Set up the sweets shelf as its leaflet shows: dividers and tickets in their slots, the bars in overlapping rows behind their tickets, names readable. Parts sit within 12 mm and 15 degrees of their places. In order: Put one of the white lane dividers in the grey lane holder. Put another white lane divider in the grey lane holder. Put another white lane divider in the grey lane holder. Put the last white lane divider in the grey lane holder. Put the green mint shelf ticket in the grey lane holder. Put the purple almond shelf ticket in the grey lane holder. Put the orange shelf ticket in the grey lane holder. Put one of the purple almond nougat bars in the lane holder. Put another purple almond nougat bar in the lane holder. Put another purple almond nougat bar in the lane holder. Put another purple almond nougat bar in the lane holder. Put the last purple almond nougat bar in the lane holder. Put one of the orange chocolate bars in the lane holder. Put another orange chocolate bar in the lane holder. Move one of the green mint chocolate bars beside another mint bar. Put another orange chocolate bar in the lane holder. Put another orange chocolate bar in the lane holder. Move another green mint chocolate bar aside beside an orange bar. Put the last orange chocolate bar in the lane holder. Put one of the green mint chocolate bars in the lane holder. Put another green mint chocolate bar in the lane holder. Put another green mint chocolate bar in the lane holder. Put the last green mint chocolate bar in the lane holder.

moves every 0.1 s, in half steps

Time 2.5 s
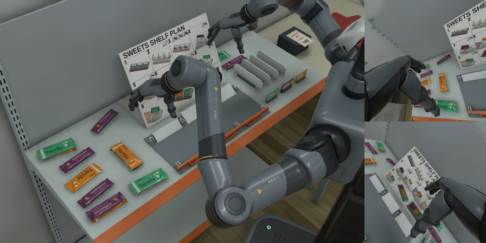C547 R545722558496600502410496544096t517487622i529606624m506607625r482607621e628712597 L488720476498600499589501454096t517513622i529394623m506393625r482393621e533714387

hold
hold
R502500496497500500500
R504502492494500499500
R505506486490498500500e508500501
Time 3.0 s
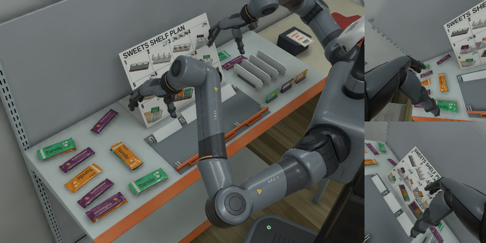C547 R545722556496600499410497544096t517487622i529606624m506607625r482607621e628712597 L488720476498600499589501454096t517513622i529394623m506393625r482393621e533714387

R507506480486498501500e514496502
R511506474482498499500e517494503
R515508469476498498500e518494501
R515506464472500499500e525496504
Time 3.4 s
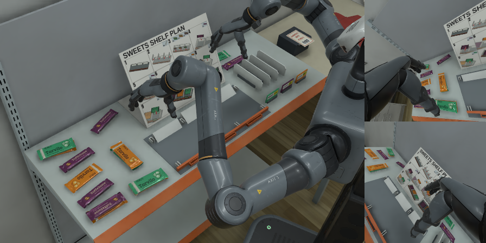C547 R548724550497599483410505543096t517487622i529606623m506607625r482607621e631711598 L488720476498600499589501454096t517513622i529394623m506393625r482393621e533715387

R519504459468502497500e524494502
R523500453464502495500e527492503
R523496451458504494500e527490500
R525490447451506491500e533490501
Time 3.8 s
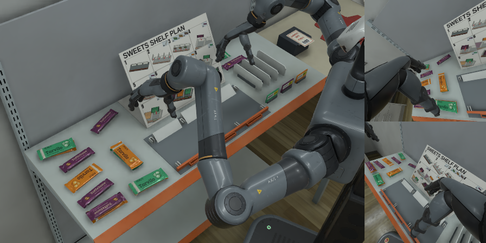C547 R553724538500590456411521542096t517487622i529606623m506607625r482607621e637709598 L488720476498600499589501454096t517513622i529394623m506393625r482393621e533715387

R526482444446510490500e534492499
R524472445442514488500e536490498
R521464447438518484500e539486499
R517454453433524480500e538482494
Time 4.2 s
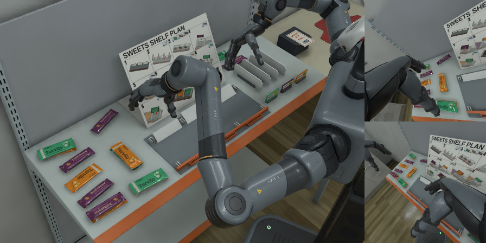C547 R558717525501562422420547537096t517487622i529606623m506607625r482607621e645707598 L488720476498600499589501454096t517513622i529394623m506393625r482393621e533714387

R510444460431528477500e541482495
R500438470427532475500e541480492
R489432486423538470500e543478491
R478430504421544467500e543478488
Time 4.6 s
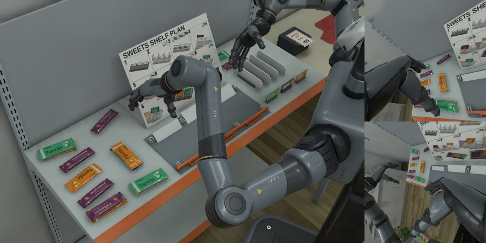C547 R557701518484513402441578520096t517487622i529606623m506607625r482607621e654702597 L488720476498600499589501454096t517513622i529394623m506393625r482393621e533714387

R467430519419546465500e539476486
R462436533419544461500e534474485
R459446543419542458500e529482489
R458456548420538459500e524484489
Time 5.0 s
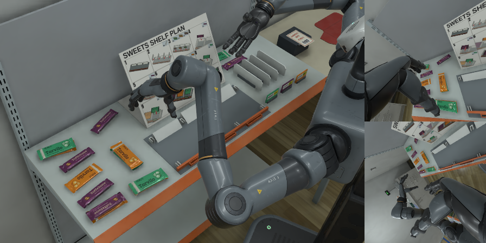C547 R547685525451468419468593482096t517487622i529606623m506607625r482607621e661697594 L488720476498600499589501454096t517513622i529394623m506393625r482393621e533714387

R461466551420532459500e517490493
R463478555422528458500e512494493
R463494557423526457500e509496496
R462512563425526456500e508498497
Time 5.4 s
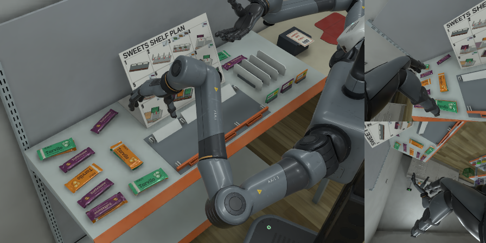C547 R538680539424451457488576436096t517487622i529606623m506607625r482607621e664696592 L488720476498600499589501454096t517513622i529394623m506393625r482393621e533715387

R463530565426526453500e508498497
R468548564429526451500e509496496
R472564563430526450500e506494495
R479580563434528447500
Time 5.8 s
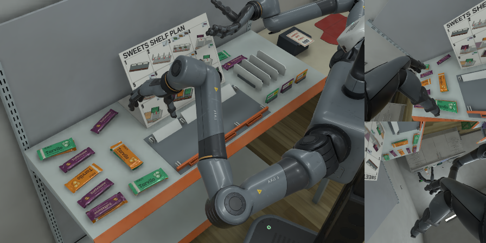C547 R530692555404472496493535407096t517487622i529606623m506607625r482607621e666695592 L488720476498600499589501454096t517513622i529394623m506393625r482393621e533714387

R488598564438530444500
R500612570446534443500
R514622572453536440500
R531628572459538438500
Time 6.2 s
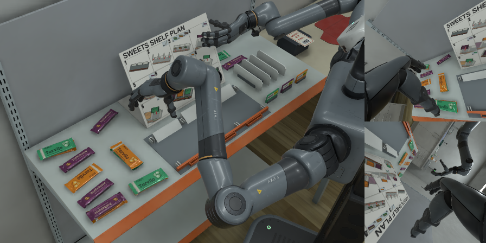C547 R530719572405519524476503403096t517487622i529606623m506607625r482607621e668692590 L488720476498600499589501454096t517513622i529394623m506393625r482393621e533714387

R548628569465538439500
R563624555468536439500
R574612542469532441500
R576594529467528445500
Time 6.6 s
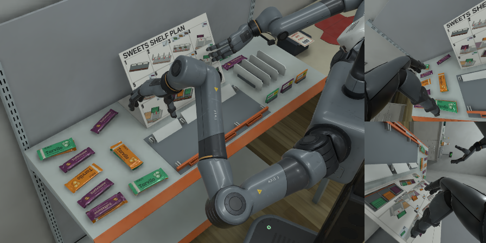C547 R542744583427559535454496411096t517487622i529606623m506607625r482607621e671686586 L488720476498600499589501454096t517513622i529394623m506393625r482393621e533715387

R577576513466526448500
R571558505467522452500
R564538495467518459500
R555522487468516464500
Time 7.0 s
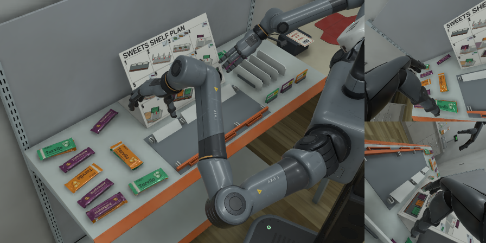C547 R558759585458587526438494422096t517487622i529606623m506607625r482607621e673683583 L488720476498600499589501454096t517513622i529394623m506393625r482393621e533714387

R546510481471514467500
R538502477471510471500
R534498475472506476500
R529494476475504479500
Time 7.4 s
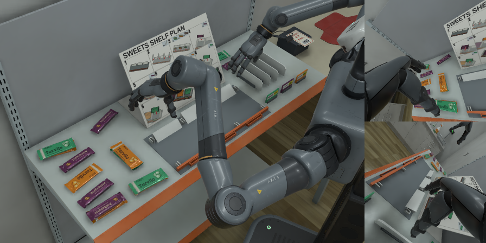C547 R568762579480598508431492428096t517487622i529606623m506607625r482607621e674682583 L488720476498600499589501454096t517513622i529394623m506393625r482393621e533714387

R523492478480504483500
R519492481482502486500
R514492485486502491500
R509494488491502494500
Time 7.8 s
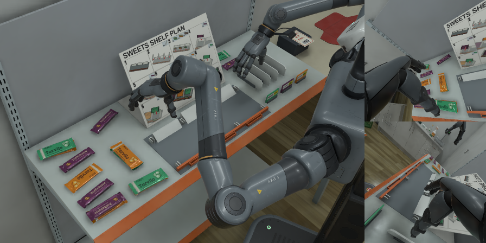C547 R573760574491599494428490432096t517487622i529606623m506607625r482607621e674682582 L488720476498600499589501454096t517513622i529394623m506393625r482393621e533714387

R505496494495500496500
R503498498
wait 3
Rr500499500
Rr502482501
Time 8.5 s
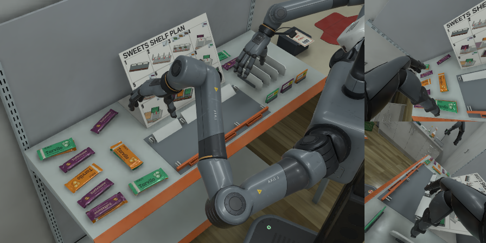C547 R574760574492599493428489432096t517487622i529606623m506607625r482607621e674682582 L488720476498600499589501454096t517513622i529394623m506393625r482393621e533714387

Rr504452490
Rr505438462
Rr503457451
Rr501483463
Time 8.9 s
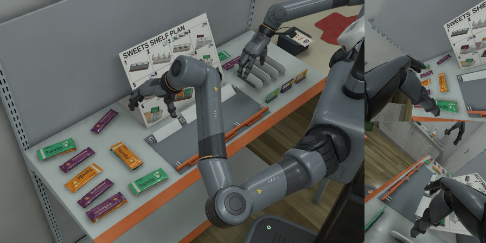C547 R574760574492599493428489432096t517487622i529606623m506607625r487547597e674682582 L488720476498600499589501454096t517513622i529394623m506393625r482393621e533714387

Rr500498481
Rr500500492
R500502503t500502501i500498501m500498500r500500495 L499500498500502500500
R502516523t500507502i499493501m500492500 L481512484500512500500
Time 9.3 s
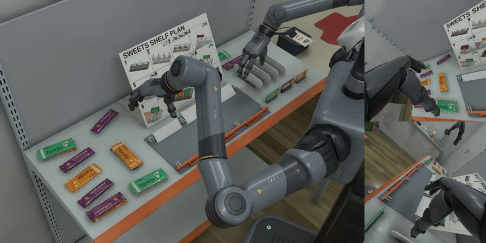C547 R574760574492599493428489432096t517487622i529606624m506607625r487541568e674682582 L488720476498600499588501453096t517513622i529394623m506393625r482393621e533715387

R505536551t500511502i499489501m500488500 L461528467500526500500
R506550572t500511501i499488500m500488500 L442540456500538500500
R508556581t500512500i499489500m500488500 L430546450500542500500
R507548570t500510500i499488500m500488500 L438540456500536500500
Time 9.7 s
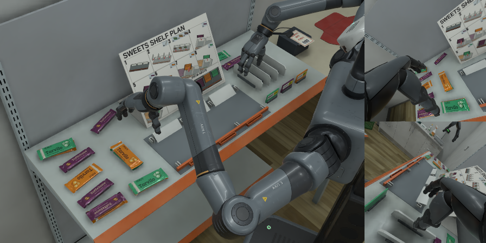C547 R575770588492599492428489431074t517501624i528591625m506592625r487540567e671688587 L476728467498600500574501432096t517513622i529394623m506393625r482393621e537718381

R505536551502500499500t500510500i499488500m500488500 L456530470500528500500
R505520526t500511500i499488500m500488500 L478516484501516502500
Rt500510500i499488500m500488500
R500498500t500509500i499488500m500488500
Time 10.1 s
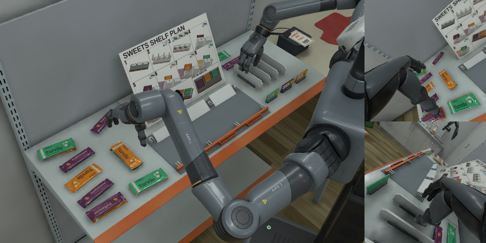C547 R576775595493599493428490431049t517512624i526577625m506578625r487540567e670691589 L470732463498600501564502423096t517513622i529394623m506393625r482393621e537720381

Rt500509500i499493500m500489500
Rt500510500i499494500m500495500 L500500500
Rt500501500i500498500
Rt500511497i499492498m500494498r500500498
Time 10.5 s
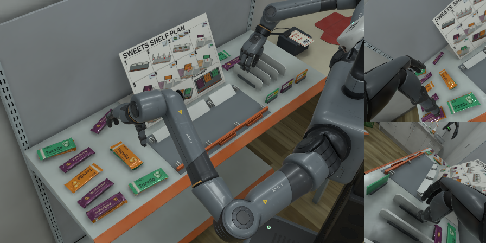C547 R576775595493599493428490431027t517523624i525567625m506567625r487540567e670691589 L470732463498600501564502423096t517513622i529394623m506393625r482393621e537720381

R502500499t500504500i500499500m500498500r500499500
R499518498t500507498i500497499m500497499r500500499
R497540500t500497501i500503501m500502501r500500501
R496550501t500499501
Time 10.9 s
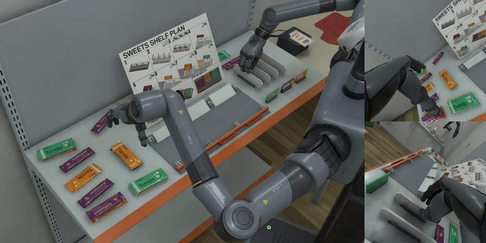C547 R576777595493599493428490431018t517529623i525563624m506564624r487540566e669693590 L470732462498600501564502423096t517513622i529394623m506393625r482393621e537720381

R498544501
R500526500500502500500t500501500
hold
hold
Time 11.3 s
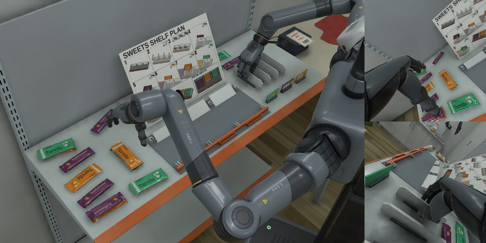C547 R575785595493599493428490432021t517528624i525566625m506566625r487540567e667696591 L470732463498600500564502423096t517513622i529394623m506393625r482393621e537720381

R500500500
Rt500501500i500498500m500498500
Rt500504500i499494500m500495500
Rm500495500
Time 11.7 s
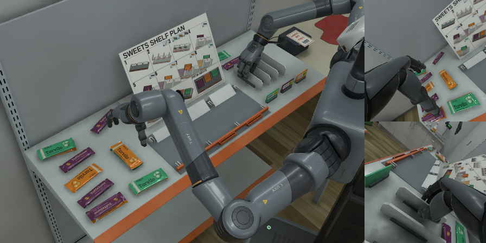C547 R575785595493599493427490432018t517529623i525564625m506564625r487540567e667697591 L470732463498600500564502423096t517513622i529394623m506393625r482393621e537720381

Rt500504500i499494500m500495500
Rt500504500i499494500m500495500
Rt500504500i499494500m500495500
Rt500504500i499493500m500495500
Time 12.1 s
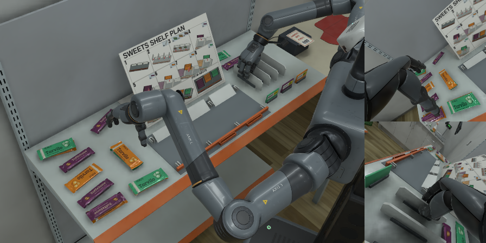C547 R575785595493599493427490432007t517534624i524557625m506558625r487540567e667696591 L470732462498600501564502423096t517513622i529394623m506393625r482393621e537720381

Rt500504500m500494500
R500498500t500501500i500497499m500498500
R500480500t500508497i499494497m500497498r500500499
R500460497t502518493i499490495m500494495r500500497
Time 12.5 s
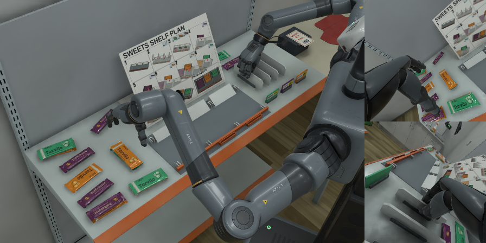C547 R575784595493599493427490432001t517535624i524551625m506553625r487540566e668696591 L470732463498600500564502423096t517513622i529394623m506393625r482393621e537720381

R509450476t503528488i499488494m500490494
R520450450501498502500t504527489i499490495r500500497
R507460425504500502500t505528488i499489495m500489495r500500497
R481472407i499487495r500500497
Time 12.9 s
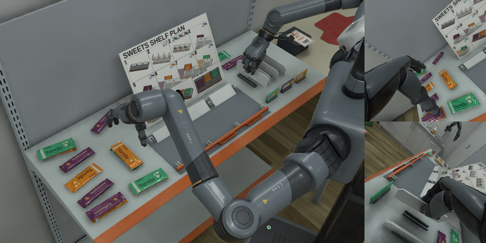C547 R577774588492600494428490432000t516537623i524551625m506552624r487540563e672686586 L470732463498600500564502423096t517513622i529394623m506393625r482393621e537720381

R449490404t504525489r500500497
R423504405500498500500i499484493r500500497
R407508407
R402506408500500503500r500501498e422608550
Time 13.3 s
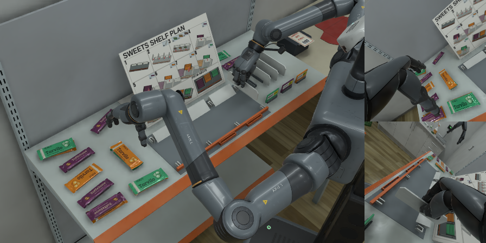C547 R565773567493600495428491431000t517538623i524552625m506552624r487540559e665699593 L470732462498600500564502423096t517513622i529394623m506393625r482393621e537720381

R402506408
R405506409502500503500
R401506409m500489494r500501499
R397506407
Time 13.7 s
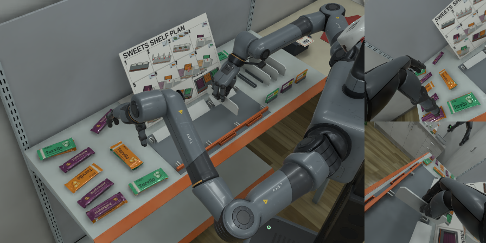C547 R541774545492600496428491431000t517538623i524552625m506552624r487541557e642721598 L470732462498600500564502423096t517513622i529394623m506393625r482393621e538719381

R397504405
R400504402e368546463
R405508401
R405510401
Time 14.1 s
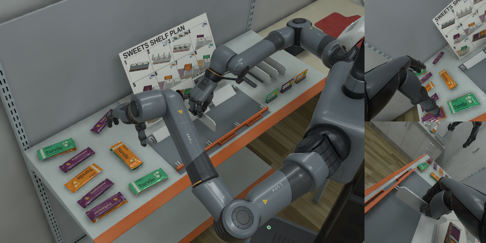C547 R522775526492600496428491431000t517538623i524552625m506552624r487542557e614732591 L470732463498600500564502423096t517513622i529394623m506393625r482393621e537720381

R407510405502500503500
R408508409
R413504413
R421504417
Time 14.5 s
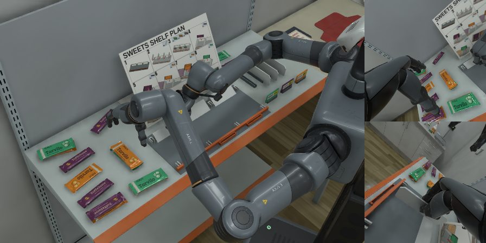C547 R500776504491600496428491431000t517538623i524552625m506552624r487542557e591735574 L470732463498600500564502423096t517513622i529394623m506393625r482393621e537720381

R440508432
R461512454
R482510479
R494504495501500502500
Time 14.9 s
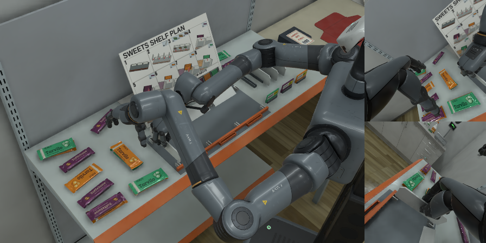C547 R491778493491600496428491431000t517538623i524552625m506552624r487542557e583735563 L470732462498600501564502423096t517513622i529394623m506393625r482393621e537720381

hold
hold
R501502502
R501504504496502505500
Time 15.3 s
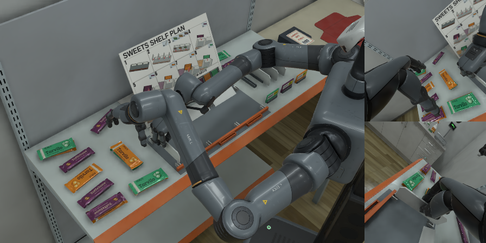C547 R490778493491600497428491431000t517538623i524552625m506552624r487542557e583735563 L470732462498600501564502423096t517513622i529394623m506393625r482393621e537720381

R500506507492502509500
R502508506493500508500e512508513
R501508504
R500510500
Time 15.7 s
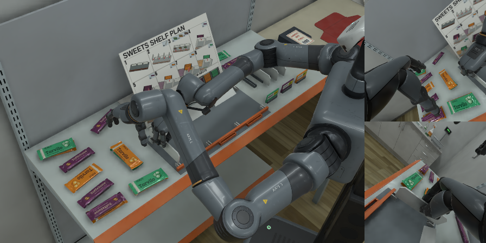C547 R490780494486599493428485432000t517538623i524552625m506552624r487542557e585737565 L470732463498600500564502423096t517513622i529394623m506393625r482393621e537720381

R502510499
R502508499
R505506496
R506506495499500498500
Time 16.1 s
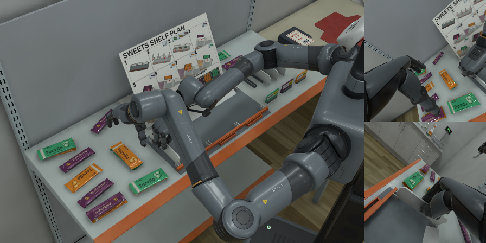C547 R491782493486599493428485432000t517538623i524552625m506552624r487542557e585738565 L470732463498600500564502423096t517513622i529394623m506393625r482393621e537720381

R502506496498500497500
R497508500496500498500
R497510502496500498500t505525490i499484493r500501499
R498512504498500497500
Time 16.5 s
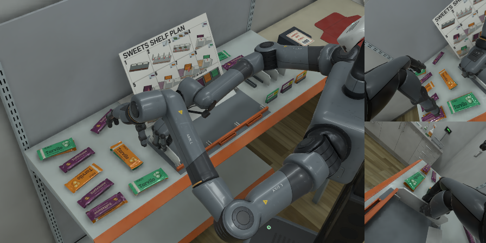C547 R491783493488599491428484432000t517538623i524552625m506552624r486542557e585739565 L470732462498600501564502423096t517513622i529394623m506393625r482393621e537720381

R499512506498500497500
R500500503501500502500
hold
R498500501
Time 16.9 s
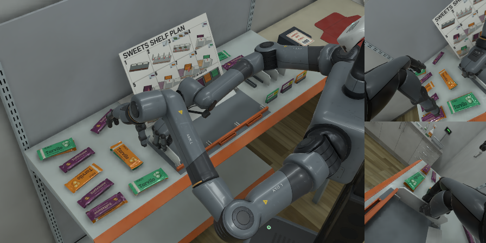C547 R491783493487599491428484432000t517538623i524552625m506552624r486543556e585739565 L470732462498600501564502423096t517513622i529394623m506393625r482393621e538720381

hold
hold
hold
R500488503
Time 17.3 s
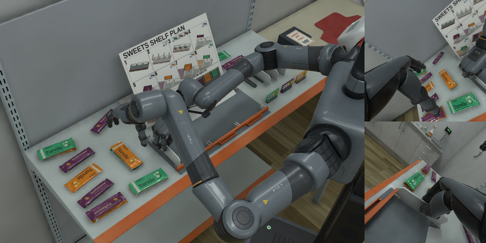C547 R491783493487599491428484432000t517538623i524552625m506552624r486543556e585739565 L470732462498600501564502423096t517513622i529394623m506393625r482393621e538720381

R501476504
R501480502
hold
hold
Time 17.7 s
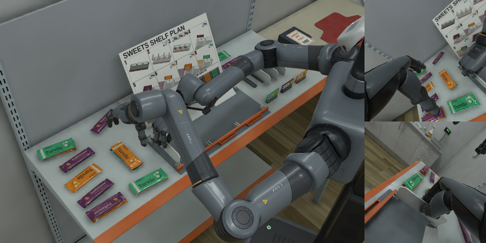C547 R491780493487599491428484432000t517538623i524553625m506552624r486543556e585738566 L470732463498600500564502423096t517513622i529394623m506393625r482393621e537720381

hold
R500498500502500499500
R496498501502498499500
R493500500503496500500
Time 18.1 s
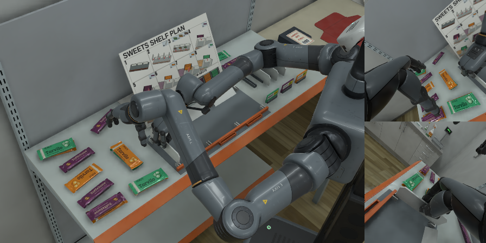C547 R490780493488599492429485431000t517538623i524553625m506552624r486543556e585737565 L470732463498600500564502423096t517513622i529394623m506393625r482393621e537720381

R496504501
R498508501
R502508499
R505508496
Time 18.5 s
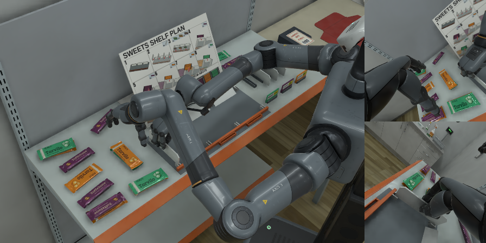C547 R490781493488599492429486431000t517538623i524553625m506552624r486543556e584738564 L470732463498600500564502423096t517513622i529394623m506393625r482393621e537720381

R504508495499500498500
R500508497498500497500
R498508501498500497500
R498510501498500497500
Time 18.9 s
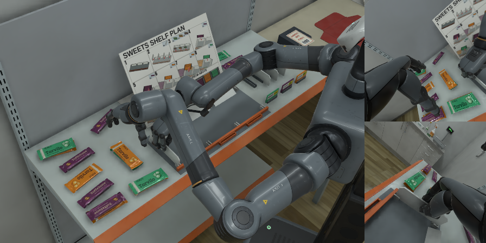C547 R491783493489599491429486431000t517538623i524553625m506552624r486543556e584738564 L470732462498600501564502423096t517513622i529394623m506393625r482393621e537720381

R498512504496500498500
R496512505496500498500
R498500501503500500500
hold
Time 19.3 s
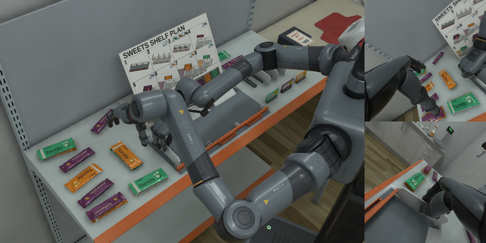C547 R491783493490599490429486431000t518538623i524553625m506552624r486543556e584739564 L471732462498600501564502423096t517513622i529394623m506393625r482393621e538720381

hold
hold
hold
hold
